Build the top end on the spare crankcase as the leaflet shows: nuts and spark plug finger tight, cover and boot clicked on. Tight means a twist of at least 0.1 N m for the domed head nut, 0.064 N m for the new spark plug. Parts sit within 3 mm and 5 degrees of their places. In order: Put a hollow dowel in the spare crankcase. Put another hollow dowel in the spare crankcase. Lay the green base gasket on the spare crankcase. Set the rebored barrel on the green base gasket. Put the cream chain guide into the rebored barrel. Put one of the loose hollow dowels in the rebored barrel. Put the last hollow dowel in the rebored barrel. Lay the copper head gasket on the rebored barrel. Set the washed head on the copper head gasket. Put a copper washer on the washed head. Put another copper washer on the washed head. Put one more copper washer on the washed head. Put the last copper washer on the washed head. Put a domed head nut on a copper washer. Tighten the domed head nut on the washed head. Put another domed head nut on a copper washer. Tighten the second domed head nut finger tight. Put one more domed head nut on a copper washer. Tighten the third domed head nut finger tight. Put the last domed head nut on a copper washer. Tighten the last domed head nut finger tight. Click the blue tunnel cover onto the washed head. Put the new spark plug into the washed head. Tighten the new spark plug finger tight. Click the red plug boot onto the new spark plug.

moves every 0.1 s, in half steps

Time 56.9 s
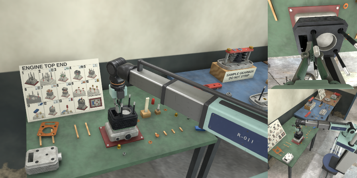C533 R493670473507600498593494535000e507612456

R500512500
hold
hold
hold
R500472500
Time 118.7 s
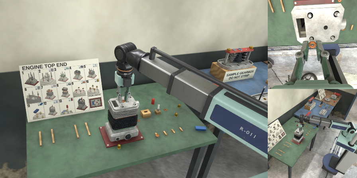C533 R497650466500600500594500535018e515595448

hold
hold
hold
R500508500
R500518500
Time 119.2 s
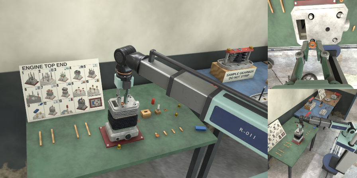C533 R497652465500600500594500535018e515596448

R500526500
R500526500
R500518500
hold
hold
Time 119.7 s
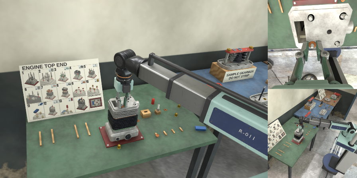C533 R497656466500600500594500535018e515600448

hold
hold
R500500500500500500515
R500500500500500500509
hold
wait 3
